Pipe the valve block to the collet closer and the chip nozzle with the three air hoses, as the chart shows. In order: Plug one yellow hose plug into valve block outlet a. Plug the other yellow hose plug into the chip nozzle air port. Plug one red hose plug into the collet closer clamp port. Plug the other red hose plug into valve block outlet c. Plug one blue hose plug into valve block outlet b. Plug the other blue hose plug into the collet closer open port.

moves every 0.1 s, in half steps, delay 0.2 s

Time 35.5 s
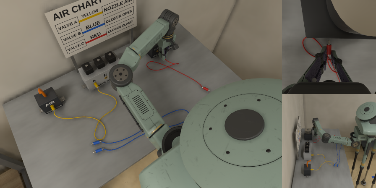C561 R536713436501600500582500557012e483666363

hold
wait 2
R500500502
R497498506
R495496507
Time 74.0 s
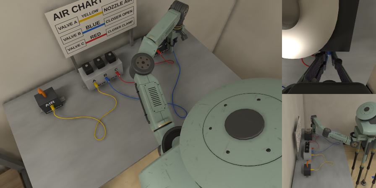C561 R549713452500600501582499557013e503661374

hold
hold
hold
hold
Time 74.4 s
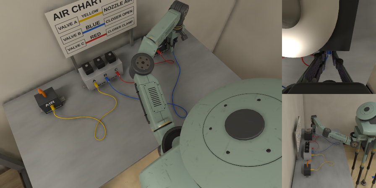C561 R549712451500600501582499557021e503661373

hold
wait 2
R505480495
R511462481
R526452455
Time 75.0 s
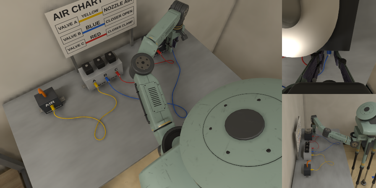C561 R549712451500600501582499557030e503661373

R540456429500500500540
R545454407500500500540
R540448396498500500540
R534442396498500500540
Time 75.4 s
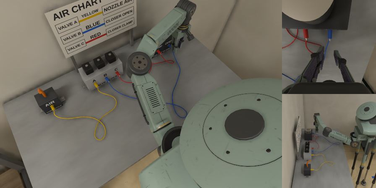C561 R555703440500600501582499557031e500655370

R529444405498500500540
R522454422498500500540
R518464438
R512478459
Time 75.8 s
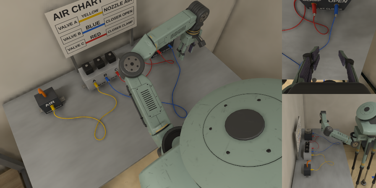C561 R562692420500600502582499557063e493647363

R507486477
R501494490
R500498498498500500500
R500500500
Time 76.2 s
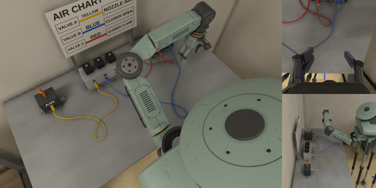C561 R564687412500600501582499557090e492643360

hold
hold
hold
hold
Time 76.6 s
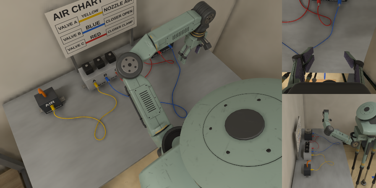C561 R564687412500600501582500557090e492643360

hold
hold
hold
hold
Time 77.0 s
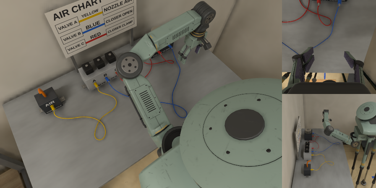C561 R564687412500600500582500557090e492643360

hold
hold
hold
hold
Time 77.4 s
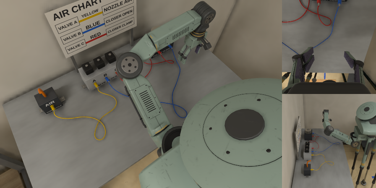C561 R564687412500600500582500557090e492643360

done
